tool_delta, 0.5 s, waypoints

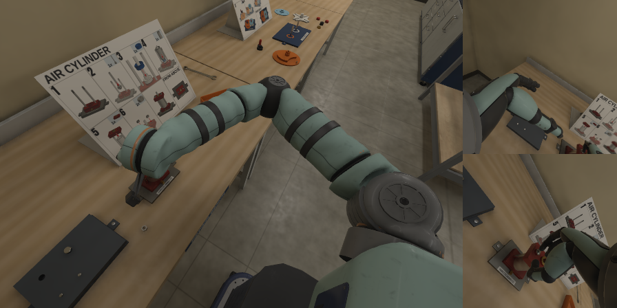R -178 462 271, 10 98 18, -87 0 49, 13, tips 14 22 90, 14 57 92, 5 36 62. L -265 244 0, -7 43 90, 94 -28 20, 81, tips 13 10 103, 18 -89 104, 3 -89 105. Base. Camera 596, 8 81 58, 100 -10 0

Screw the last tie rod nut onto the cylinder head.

R573455531498518478501t500500500i500500500m500500501 L500500500500500500500 B500499499
